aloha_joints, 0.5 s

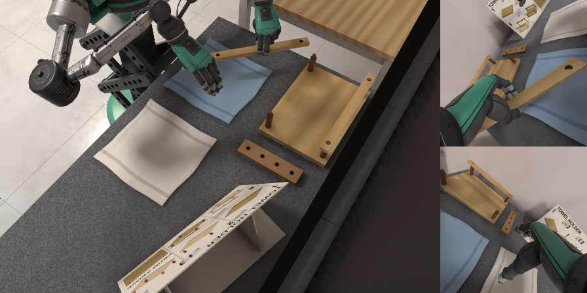R joints 70 62 -44 131 61 -95 56, 456 -198 213, 0 0 -100, 100 0 0, 96, tips 15 -12 123, 21 106 124, 4 106 125, -13 107 122, -28 104 102. L joints 39 27 -25 119 46 -90 1, 484 79 110, 2 -2 -100, -72 69 -3, 24, tips 16 -28 124, 23 -66 125, 7 -67 125, -10 -43 56, -22 -42 51. Torso joints 230. Base. Camera 924 -774 1077, -30 42 -86, 82 57 0
[0.678, 0.468, -0.445, 2.070, 0.804, -1.570, 0.019, 0.25, 0.016, -0.028, 0.124, 0.023, -0.066, 0.125, 0.007, -0.067, 0.125, -0.010, -0.043, 0.056, -0.022, -0.042, 0.051, 1.222, 1.091, -0.769, 2.290, 1.064, -1.655, 0.978, 1.00, 0.015, -0.012, 0.123, 0.021, 0.106, 0.124, 0.004, 0.106, 0.125, -0.013, 0.107, 0.122, -0.028, 0.104, 0.102, 0.230, 0.000, 0.000, 0.000]

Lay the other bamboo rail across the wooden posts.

[0.760, 0.370, -0.528, 2.001, 0.574, -1.616, 0.267, 0.09, 0.017, -0.039, 0.121, 0.023, -0.061, 0.124, 0.006, -0.062, 0.123, -0.010, -0.043, 0.056, -0.021, -0.042, 0.051, 1.222, 1.091, -0.769, 2.291, 1.064, -1.654, 0.979, 1.00, 0.015, -0.012, 0.123, 0.021, 0.106, 0.124, 0.004, 0.106, 0.125, -0.013, 0.107, 0.122, -0.028, 0.104, 0.102, 0.230, 0.000, 0.000, 0.000]
